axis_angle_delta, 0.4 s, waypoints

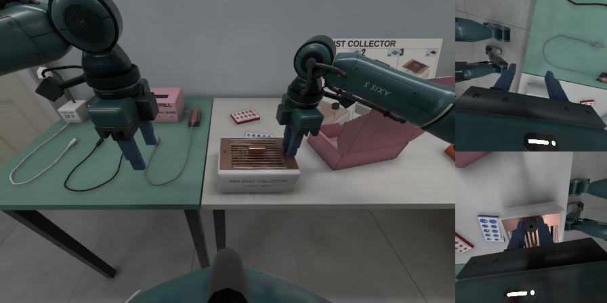R 466 -157 96, 0 -1 -100, -100 -10 1, 26. L 378 161 161, 0 0 -100, 100 1 0, 60. Base. Head 0 42. Camera 113 0 399, 74 0 -67, 0 -100 0

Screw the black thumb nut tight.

right position: 0.0 0.1 0.1; rotation: 0.01 0.02 -1.00 5.7; gripper: 2.3
left rotation: -0.88 -0.04 -0.47 0.3
base: 0.0 0.0 0.0
head: 0.1 0.0
